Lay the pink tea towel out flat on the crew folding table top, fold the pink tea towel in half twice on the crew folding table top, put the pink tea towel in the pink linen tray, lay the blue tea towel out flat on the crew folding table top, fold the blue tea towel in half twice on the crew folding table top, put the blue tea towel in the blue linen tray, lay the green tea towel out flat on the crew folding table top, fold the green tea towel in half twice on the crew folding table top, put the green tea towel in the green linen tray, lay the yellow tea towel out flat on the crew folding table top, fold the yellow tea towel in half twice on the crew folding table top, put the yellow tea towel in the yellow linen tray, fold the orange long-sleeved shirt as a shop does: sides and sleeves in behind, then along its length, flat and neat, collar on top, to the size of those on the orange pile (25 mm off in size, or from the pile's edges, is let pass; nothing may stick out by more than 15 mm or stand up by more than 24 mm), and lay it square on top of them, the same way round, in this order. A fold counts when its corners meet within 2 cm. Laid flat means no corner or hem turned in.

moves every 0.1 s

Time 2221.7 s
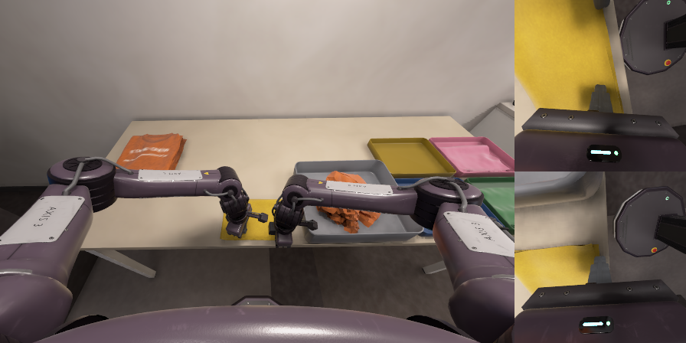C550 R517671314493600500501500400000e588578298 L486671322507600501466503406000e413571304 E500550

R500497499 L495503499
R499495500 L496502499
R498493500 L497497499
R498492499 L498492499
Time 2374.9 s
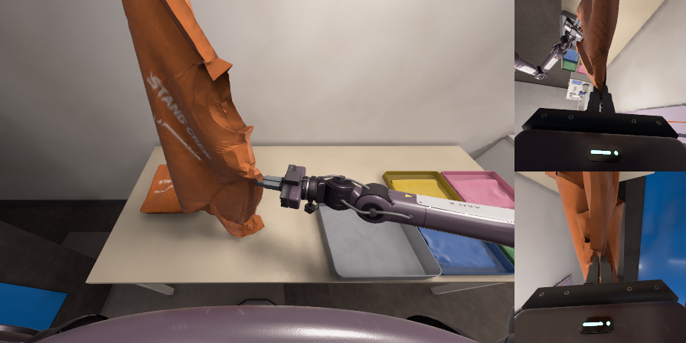C550 R499603332406517531469503405003e623561270 L463487344563574524467498594003e410485252 E500550

R523485503500499495500 L487505499502501500500e501501504
R523484503500500495500 L486505499501501500500
R522485503500500495500 L486505500501501501500
R521485504501500495500 L486505500502501501500
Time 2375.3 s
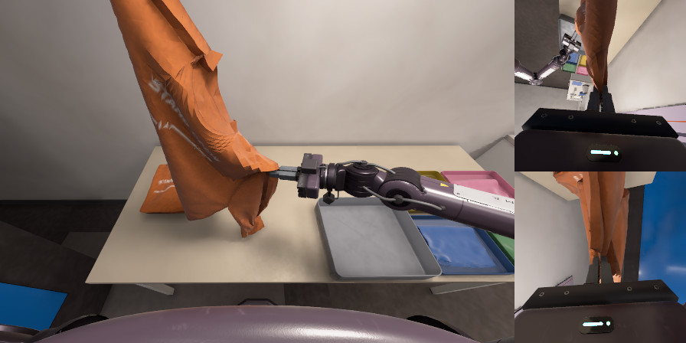C550 R510595334408525530470506405003e627555262 L457489345563574525469495595003e409486252 E500550

R521485504501500495500 L487506500e500501504
R520484502500499495500 L487506500502501500500e501501506
R520484502500499495500 L488507500e500501505
R520483503500500495500 L488508500501501501500e499501504
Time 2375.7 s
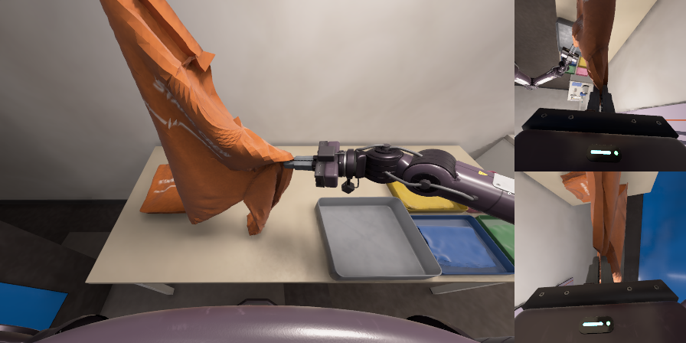C550 R520588336410532530471508405003e630552255 L451492346563573526470492595003e407486252 E500550

R520482503500500495500 L488509499502501501500e499501504
R520481503500500495500 L489509498e498502504
R520481504501500495500 L490509499502501500500e499502505
R519481503501500495500 L490508500e500502505
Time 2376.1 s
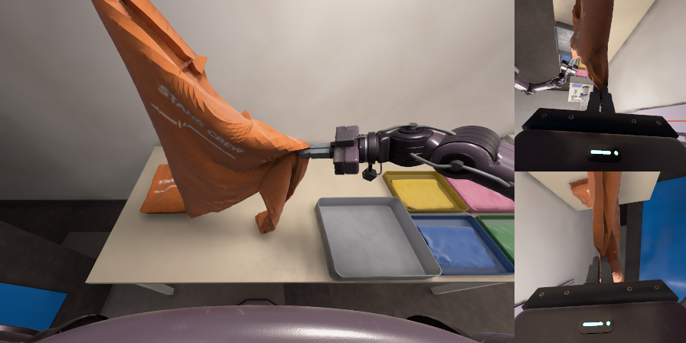C550 R529580338413538530471511405003e631550251 L446495346563573527471490595003e405488252 E500550

R519481503500500495500 L490508500501501500500e500501505
R518481503500500495500 L490509500502501501500e500501505
R517480504500499494500 L491509500502501501500e498502505
R516479503500499494500 L492510499501501500500e497503504
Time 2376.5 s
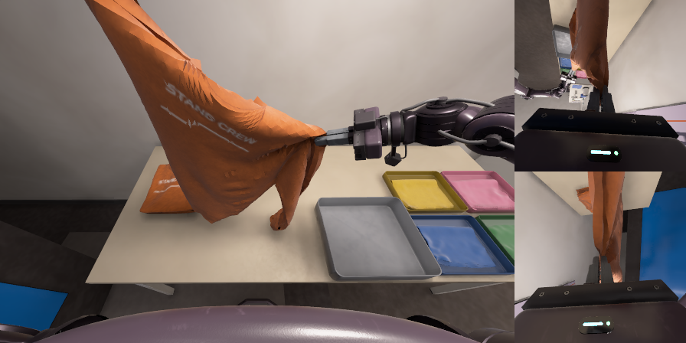C550 R537571340416545530473513405003e631548249 L442499347563573528473487595003e403489253 E500550

R515479504501500495500 L493511500501501500500e496504504
R514478504501500495500 L494512499502501500500e496505505
R513478504500500495500 L495513499502501500500
R513478503500500495500 L495513499502501501500
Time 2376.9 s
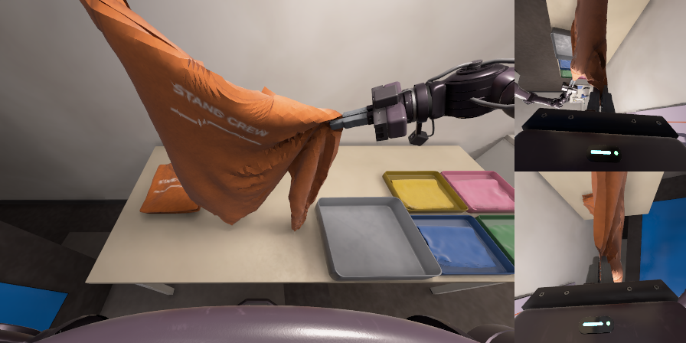C550 R543561343420551530474516405003e630546252 L440504348563572528474485595003e399492253 E500550

R513477503500500494500 L495514499
R514476504500500494500 L495513499502501500500e493507505
R514476504501500495500 L495513499e493508507
R513478503501499495500 L495513499502501500500e495507505
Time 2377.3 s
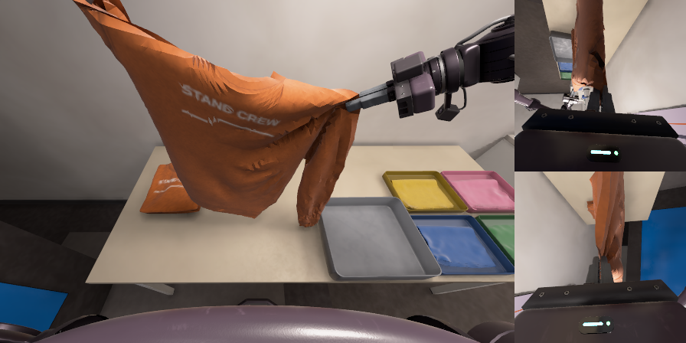C550 R550551345424558531475518405003e629542257 L438510348563572529475483595003e395496254 E500550

R512478503500500495500 L496513499e495507504
R512477503500500495500 L497513499501501500500e494507505
R511476503500500495500 L497514498502501501500e493508506
R511476502500500494500e489474513 L497515498502501501500e493510506
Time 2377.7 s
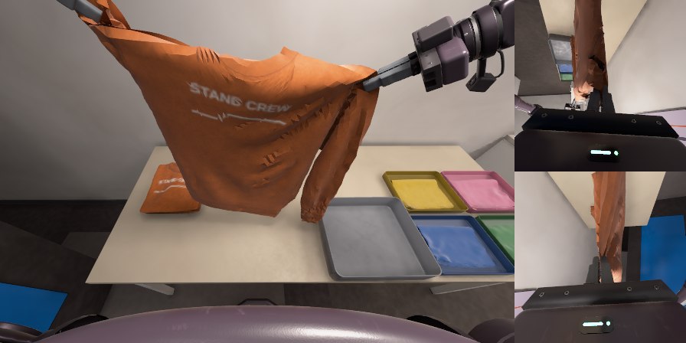C550 R555540347429563530477520405003e626535263 L437516349563571530477480595003e390501254 E500550

R511475502501500494500e487470510 L498515499502501500500e494510507
R511474503501500495500e486468509 L498515499501501500500e494510507
R509476504500500495500e484467508 L497514498501501500500e495509506
R508479504500500496500e483465504 L498512499502501500500e496508505
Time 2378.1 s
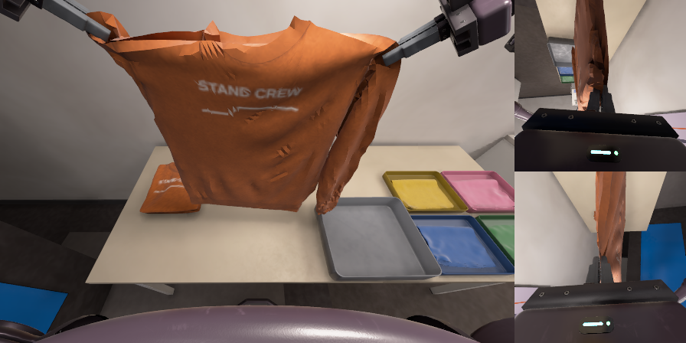C550 R560529349434569530479522405003e621522265 L436522349564571531478478595003e386507256 E500550

R506485502500500497500e485472501 L498509499e498505505
R505490500501500498500e489481501 L499505498e500502505
R503496499e493490502 L500503497
Re496494502
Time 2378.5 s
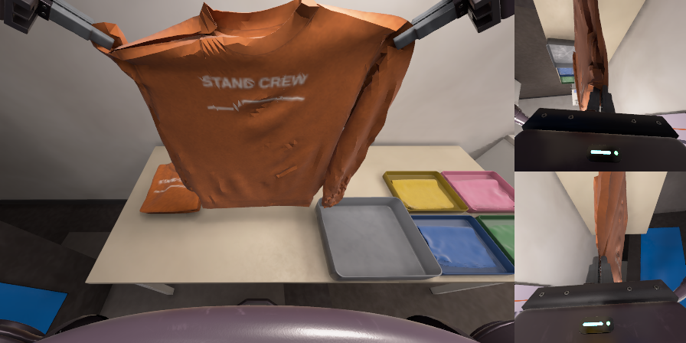C550 R562524350436571530480523405003e617515264 L436524349564570531479477595003e384510257 E500550

hold
hold
hold
hold
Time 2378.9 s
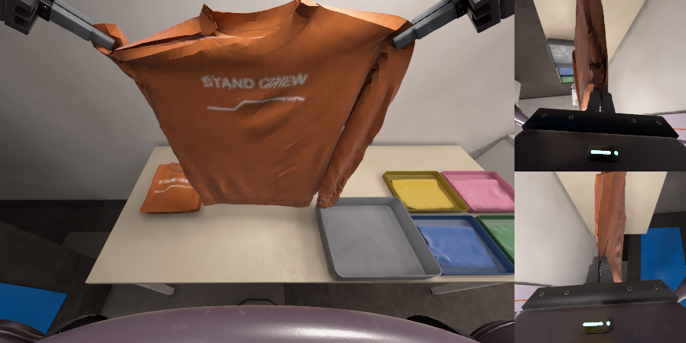C550 R562524350436571531480523405003e617515264 L436524349564570531479477595003e384510256 E500550

hold
hold
hold
hold
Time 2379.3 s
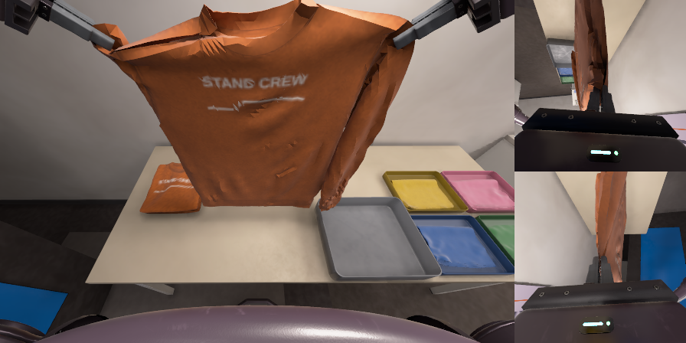C550 R562524350436571531480523405003e617515264 L436524349564570531479477595003e384510256 E500550

hold
hold
hold
hold
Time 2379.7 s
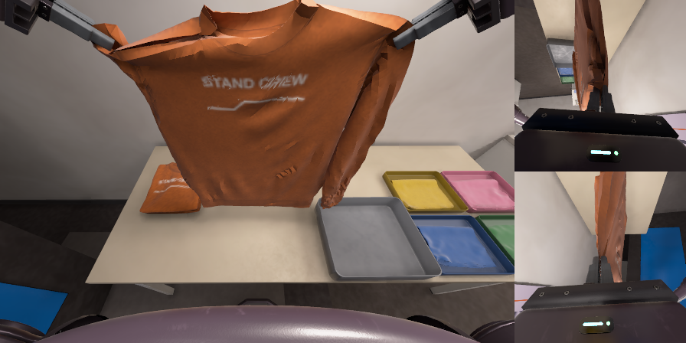C550 R562524350436571531480523405003e617515264 L436524349564570531479477595003e384510256 E500550

hold
hold
hold
hold
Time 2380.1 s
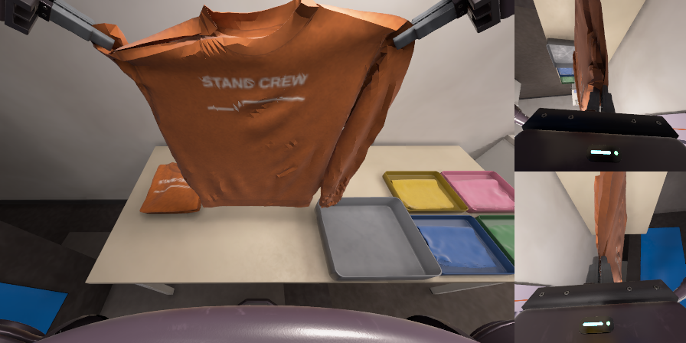C550 R562524350436571531480523405003e617515264 L436524349564570531479477595003e384510256 E500550

hold
hold
hold
hold
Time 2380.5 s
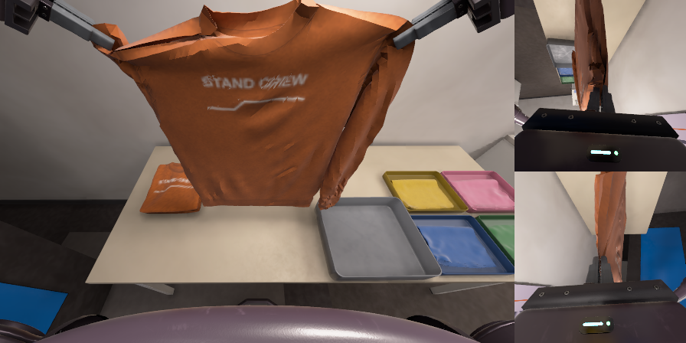C550 R562524350436571531480523405003e617515264 L436524349564570531479477595003e384510256 E500550

hold
hold
hold
hold
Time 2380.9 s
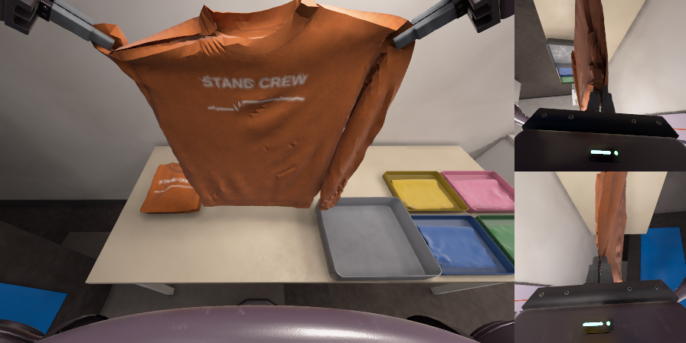C550 R562524350436571531480523405003e617515264 L436524349564570531479477595003e384510256 E500550

hold
hold
hold
hold
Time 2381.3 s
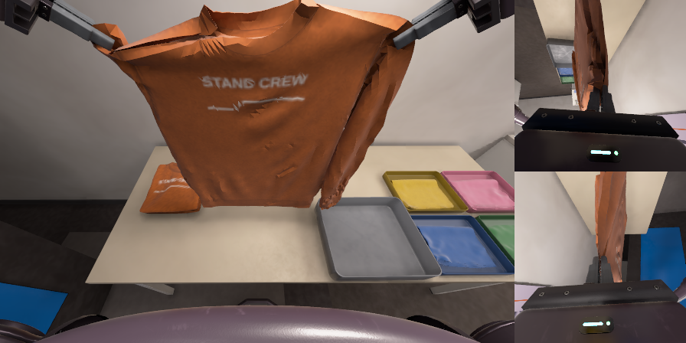C550 R562524350436571531480523405003e617515264 L436524349564570531479477595003e384510256 E500550

hold
hold
hold
hold
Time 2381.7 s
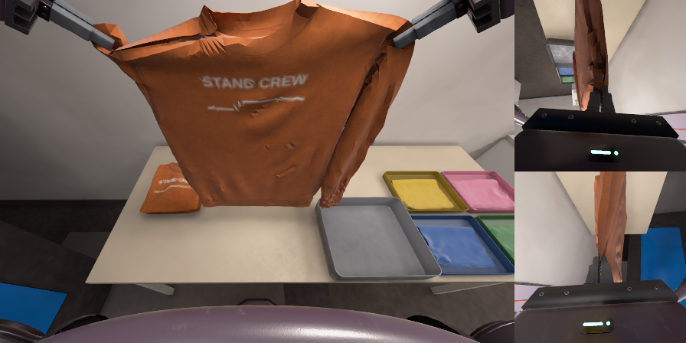C550 R562524350436571531480523405003e617515264 L436524349564570531479477595003e384510256 E500550

hold
hold
hold
hold
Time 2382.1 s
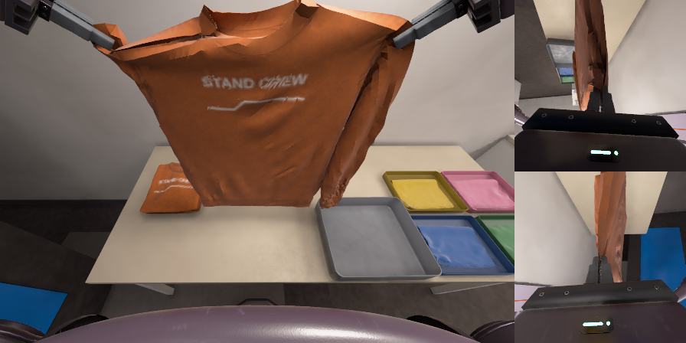C550 R562524350436571531480523405003e617515264 L436524349564570531479477595003e384510256 E500550

hold
hold
hold
hold
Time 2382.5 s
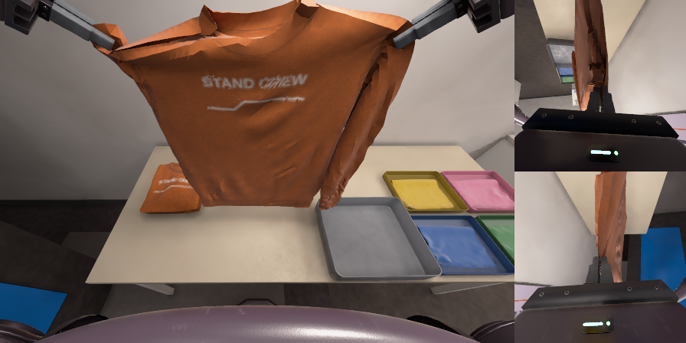C550 R562524350436571531480523405003e617515264 L436524349564570531479477595003e384510256 E500550

hold
hold
hold
R499497500500501501500 L500501500500500501500
R498493502501502503500 L501502503501500501500
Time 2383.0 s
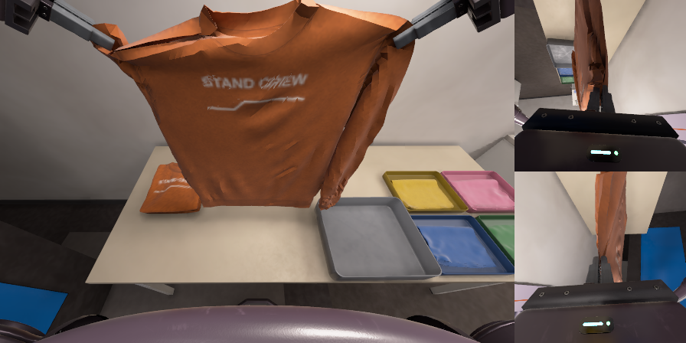C550 R561524351436570531479523405003e617514265 L436525350564571531479477595003e384510257 E500550

R496486506502503505500e496493500 L503505507501499502500
R495480509502504507500e495490499 L505508510501499502500
R494475511502505509500e494491501 L507508511502499502500
R494473512502506509500 L507509512502499502500
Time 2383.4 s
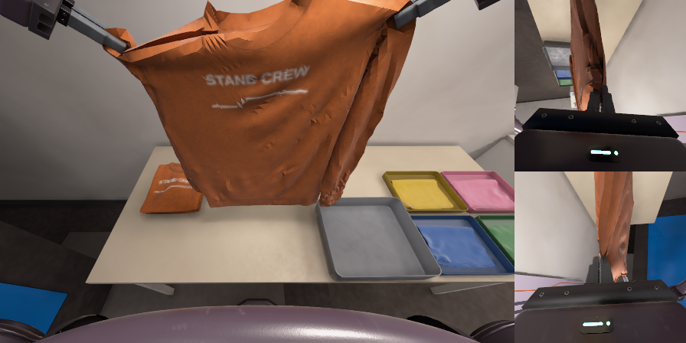C550 R559516355431563536472523407003e616513264 L438527354561572533478475594003e385510259 E500550

R493472511503506509500 L507509512502499502500e505503515
R493473511503506510500 L506508511502499502500
R494474512503505510500 L505509511502498502500
R494472512503505509500 L506509511503498502500
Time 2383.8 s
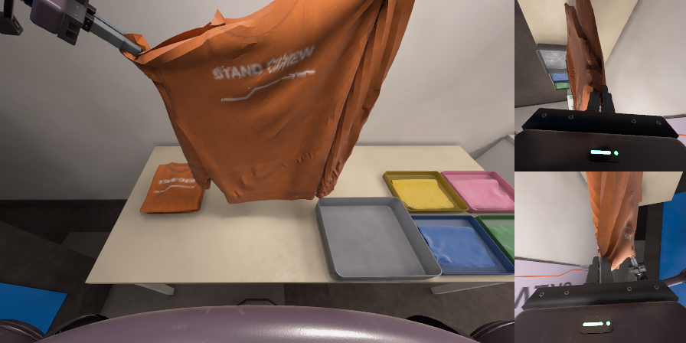C550 R556503361427552544461521410003e615512266 L440531360559573536477472593003e386511264 E500550

R494472512503506509500 L507509511502499502500
R494472511503506510500 L507509511502499502500
R495472512503505510500 L507509512502499502500
R495472512503505509500 L508509512502499502500
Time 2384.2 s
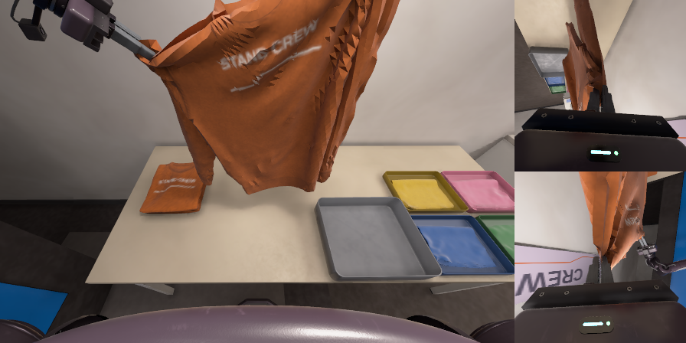C550 R554491367425540552451518415003e613512269 L444535366556573539477469592003e388511267 E500550

R495472511503506509500 L511509512502498503500
R496473510503505509500 L515510510502498502500
R497474509503505508500 L521510508502499502500
R496475508503505507500 L524510507502499502500
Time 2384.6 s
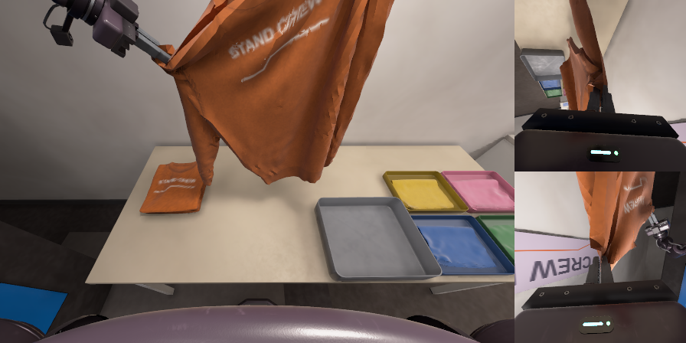C550 R552479373425529559443515419003e610511272 L451539371552574542476466591003e390511271 E500550

R496475507503505508500 L525509508502499502500
R495476508502504508500 L524510508502499502500
R495477508502504508500 L525510508502499502500
R494476507502505507500 L525511508502498502500
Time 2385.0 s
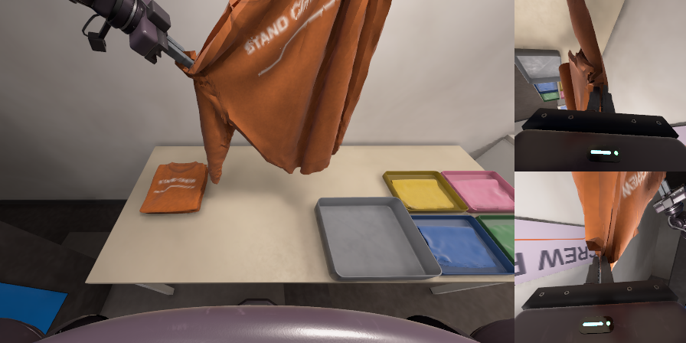C550 R550468377426519564436510424003e607509275 L462543376550575544476463590003e395510277 E500550

R495475507503505507500 L525511508502498502500
R494475507503504508500 L524510507502499502500
R495476508502504508500 L523510507502499502500
R496476509503504507500 L523511507502499502500
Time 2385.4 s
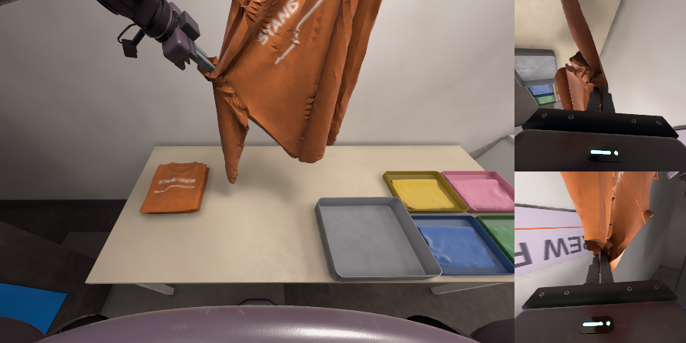C550 R548458382429510569431505428003e602507278 L473547380546575547475460588003e400510282 E500550

R496476508503504507500 L523511507502499502500
R496479507502504507500 L521510506502499502500
R497485504502504505500 L515508504
R499490500502503503500 L508505502501499501500
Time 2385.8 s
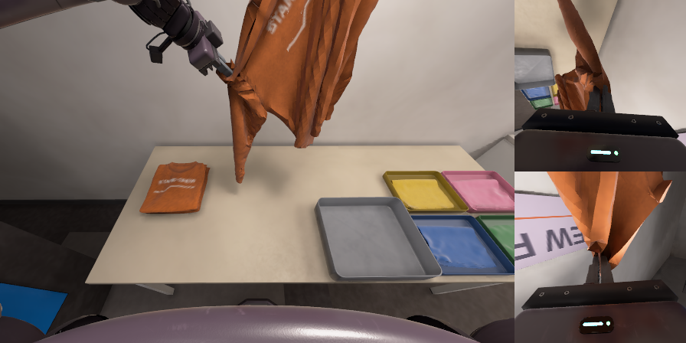C550 R546450386432503573427501432003e597504280 L481551383544575549475457587003e406509287 E500550

R500494497501501502500
hold
R499499497
hold
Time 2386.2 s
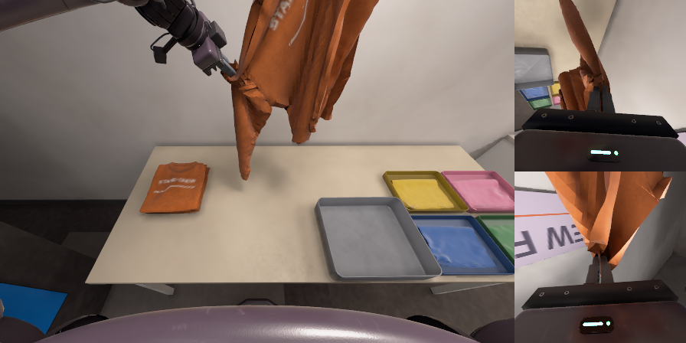C550 R546448386433501574426500433003e596504281 L483551384544574550475457586003e407509288 E500550

hold
hold
L498503498500500501504
L498503498
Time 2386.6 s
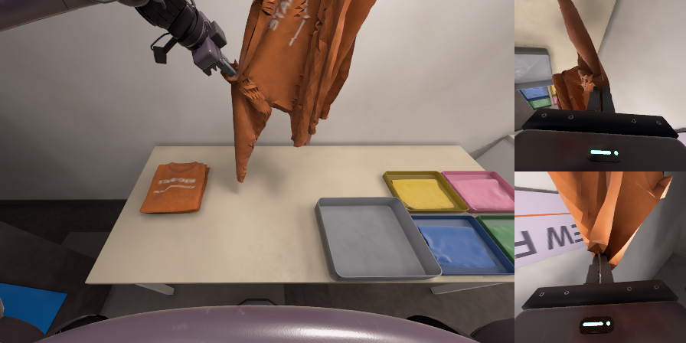C550 R546448386433501574426500433003e596504281 L483551384544574550475457586003e407509287 E500550

L496503497500500501527
L494501496e502496498
L490499493499500501528
L485494490
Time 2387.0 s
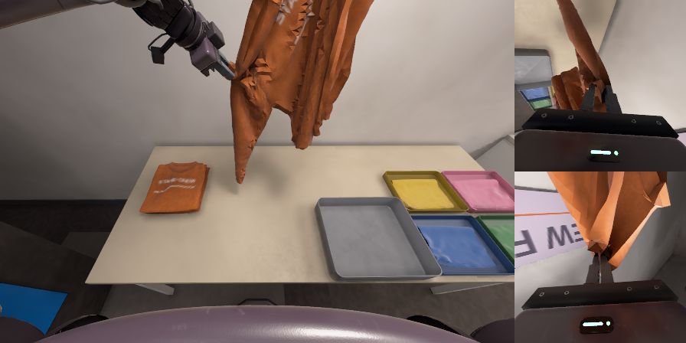C550 R547447386433501574426500433003e596504280 L481551383543575550475457587025e406508286 E500550

L481491487500500500507
L480489485
L480489485
L480489485
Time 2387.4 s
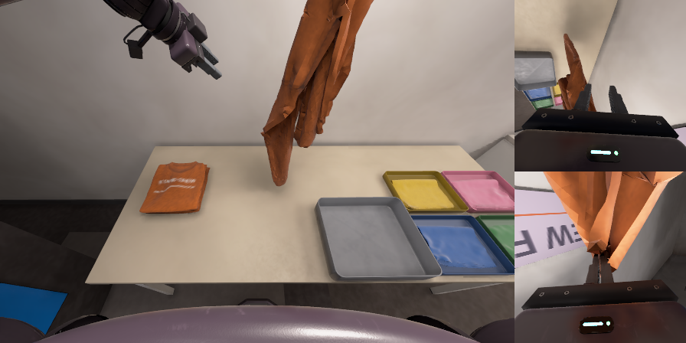C550 R546447386433501574426500433003e596504281 L473546378543575550475456586032e400508280 E500550

L480490486
L481490487
L482491487500500500503
L483491486
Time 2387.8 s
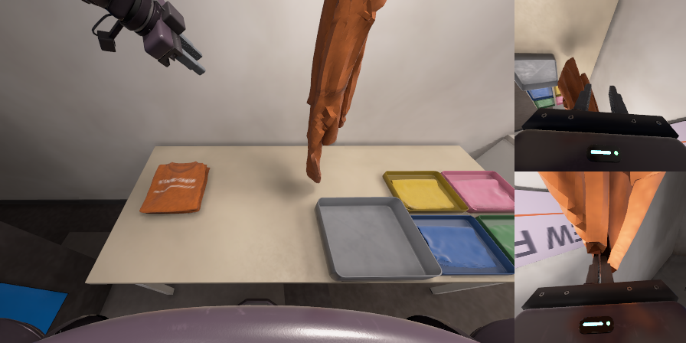C550 R546448386433501574426500433003e596504281 L465541373543575550475456586032e394509275 E500550

R499501497 L485492487
L490495491
L495498495
hold
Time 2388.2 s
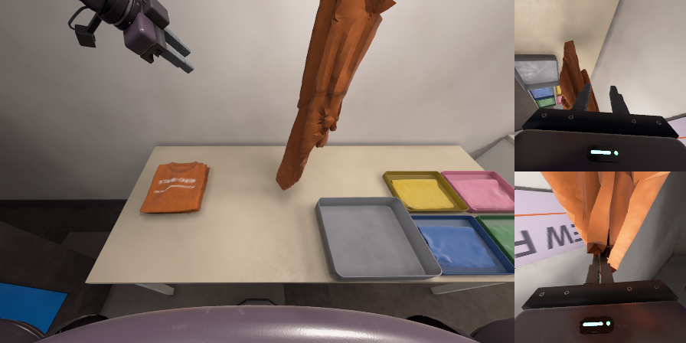C550 R546448386433501574426500433003e597504281 L461539369543575550475456586035e392509271 E500550

hold
hold
hold
hold
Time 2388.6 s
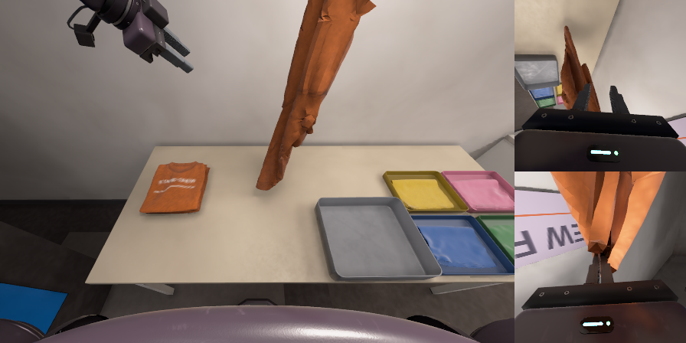C550 R546448386433501574426500433003e596504281 L460539369543575550475457587035e392509271 E500550

hold
hold
hold
hold
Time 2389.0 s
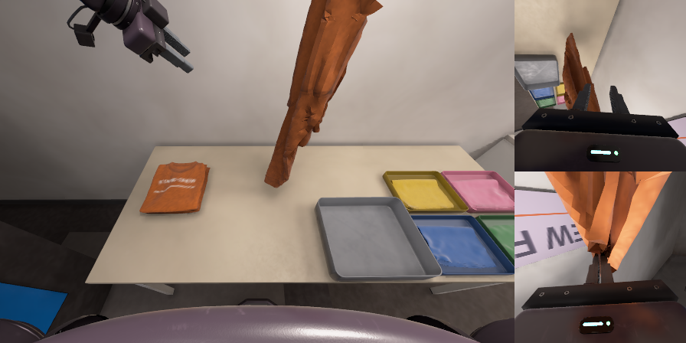C550 R546448386433501574426500433003e596504281 L461539369543575550475457586035e392509271 E500550

hold
hold
L501500498
hold
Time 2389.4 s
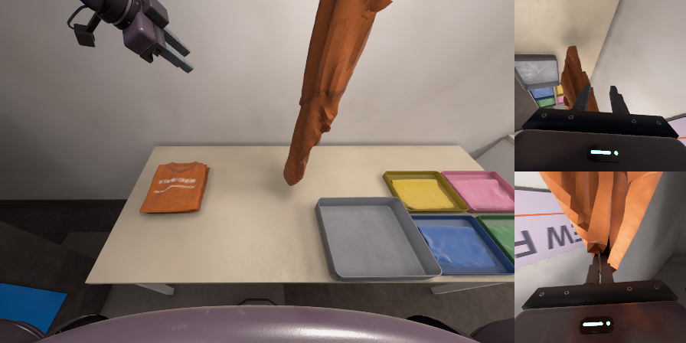C550 R546448386433501574426500433003e596504281 L461539369543575550475457586035e392509271 E500550

hold
hold
hold
hold
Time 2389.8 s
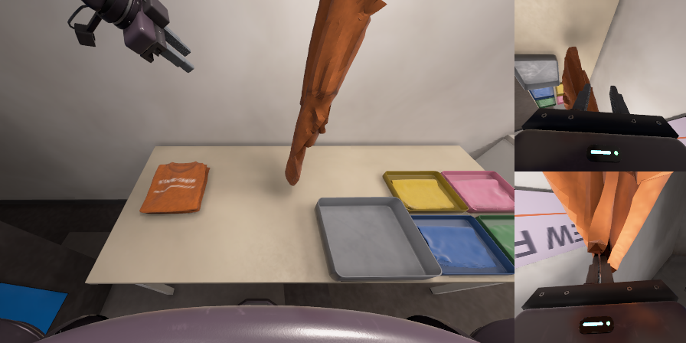C550 R546448386433501574426500433003e596504281 L461539369543575550475457586035e392509271 E500550

hold
hold
hold
hold
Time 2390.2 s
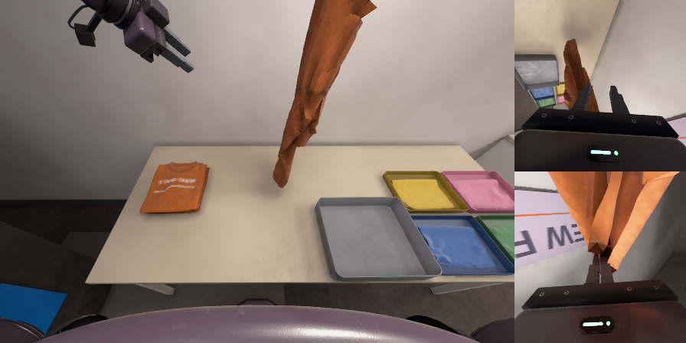C550 R546448386433501574426500433003e596504281 L461539369543575550475457586035e392509271 E500550

hold
hold
hold
hold
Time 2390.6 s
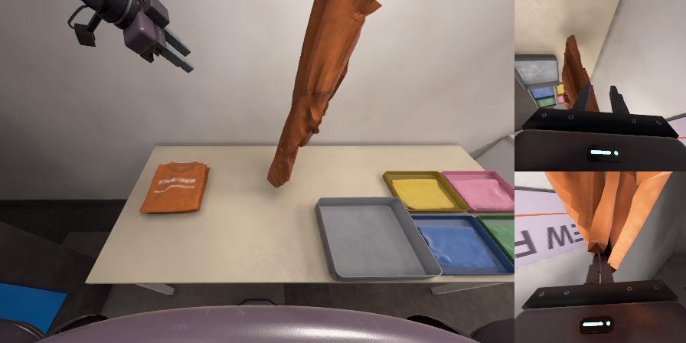C550 R546448386433501574426500433003e596504281 L461539369543575550475457586035e392509271 E500550

hold
hold
hold
hold
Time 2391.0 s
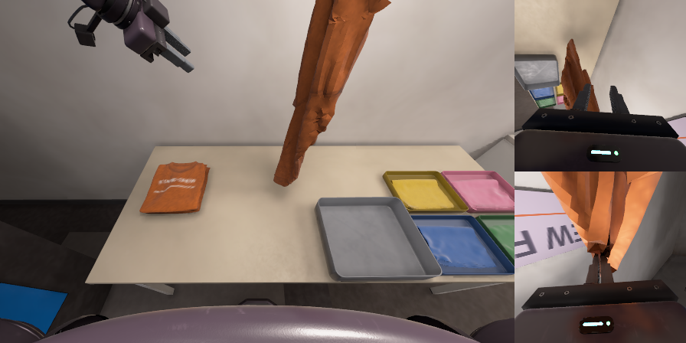C550 R546448386433501574426500433003e596504281 L461539369543575550475457586035e392509271 E500550

hold
hold
hold
hold
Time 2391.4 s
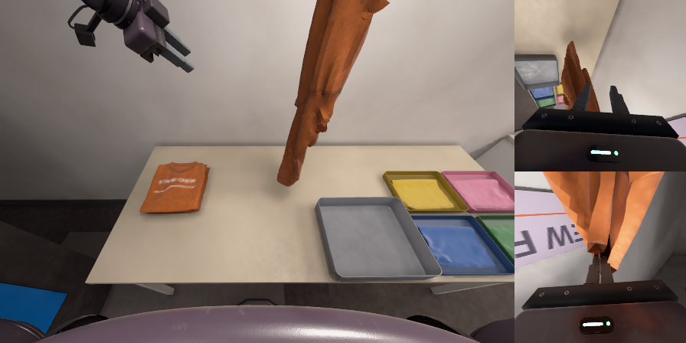C550 R546448386433501574426500433003e596504281 L461539369543575550475457586035e392509271 E500550

hold
hold
hold
hold
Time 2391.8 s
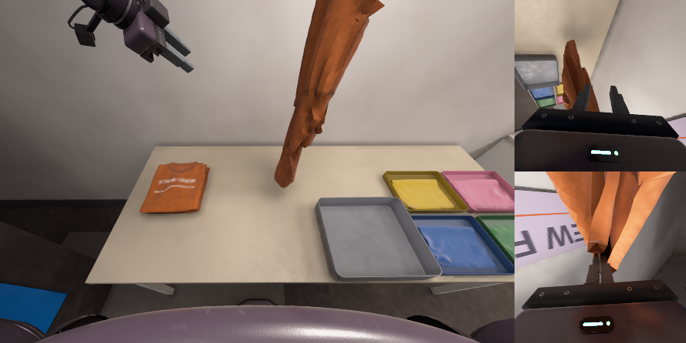C550 R546448386433501574426500433003e596504281 L461539369543575550475457586035e392509271 E500550

hold
hold
hold
hold
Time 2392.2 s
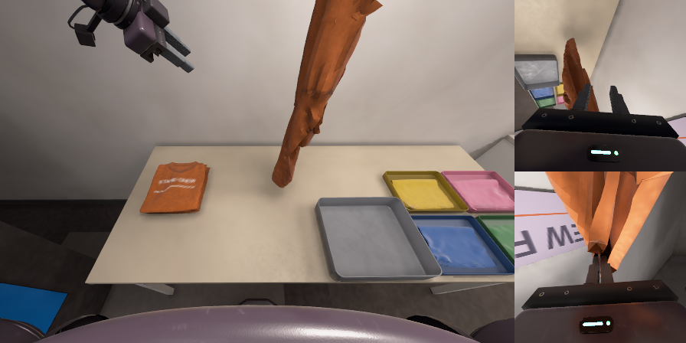C550 R546448386433501574426500433003e596504281 L461539369543575550475457586035e392509271 E500550

hold
hold
hold
hold
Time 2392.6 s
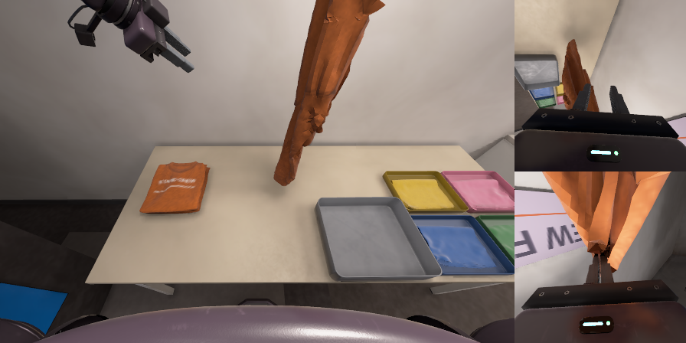C550 R546448386433501574426500433003e596504281 L461539369543575550475457586035e392509271 E500550

hold
hold
hold
hold
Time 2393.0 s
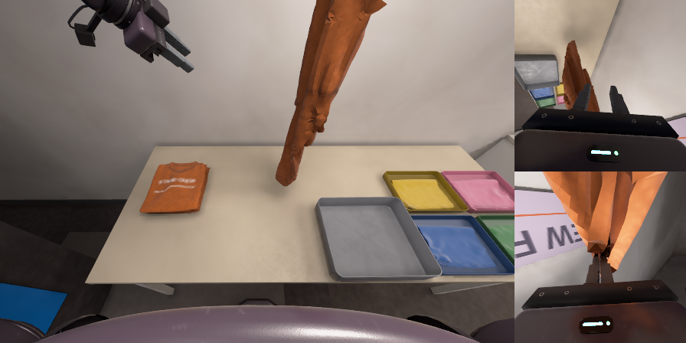C550 R546448386433501574426500433003e596504281 L461539369543575550475457586035e392509271 E500550

hold
hold
L500506496499499500500
L499513493497497500500
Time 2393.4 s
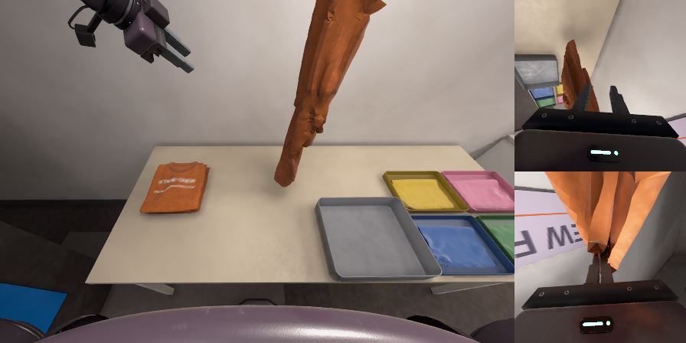C550 R546448386433501574426500433003e596504281 L461540369543575550474457587035e392509271 E500550

L498524488495494499500
L497534483494492499500
L497540480492491499500e492509498
L497542479491490498500e493508498
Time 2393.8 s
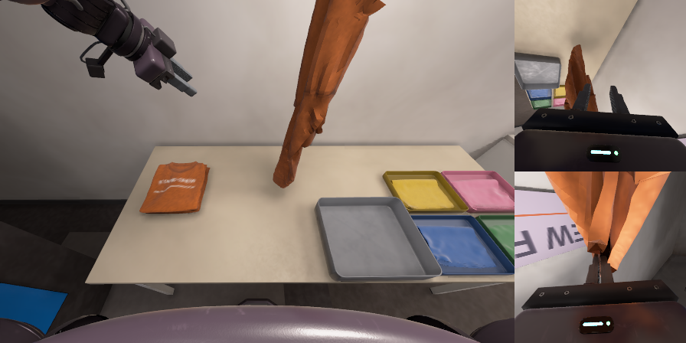C550 R546448386433501574426500433003e596504281 L460553363539579547464466587035e388513270 E500550

L498543479492490498500
L498543479492491499500
L497542479491491499500
L497541480491490498500
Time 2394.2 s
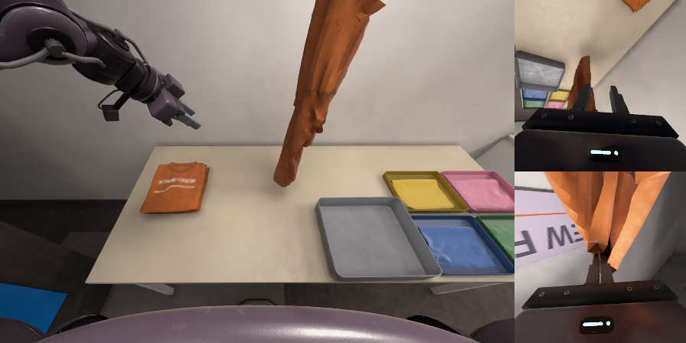C550 R546448386433501574426500433003e597504281 L459569356535583543453476585035e384519270 E500550

L500541482492490498500
L504541483493490499500e502504508
L511541485493489500500e508500514
L518540487494489500500e514500521
